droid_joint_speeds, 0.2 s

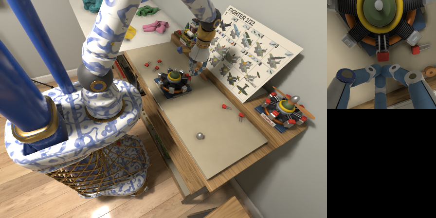R joints 6 22 7 105 -3 53 -28, 501 -2 957, 0 0 -100, 86 51 0, 0, tips 0 -8 146, 4 5 146, -9 3 147. Torso joints 518. Base. Camera 37 -445 1451, 35 49 -80, 88 -47 10

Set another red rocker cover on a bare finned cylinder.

[0.15, 0.16, -0.23, -0.35, 0.10, 0.18, 0.35, 0.76, 0.000, -0.048, 0.003, 0.053, 0.029, 0.007, -0.051, 0.029, 0.009, 0.001, 0.000, 0.000, 0.00]
